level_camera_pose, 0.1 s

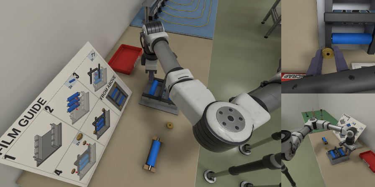R 32 508 451, 0 100 0, -11 0 -99, 26. Base. Camera 576, -3 82 56, 100 4 0
R508627363500600500489500401026 B500500500

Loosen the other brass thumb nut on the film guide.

R508627363500600500535500406000
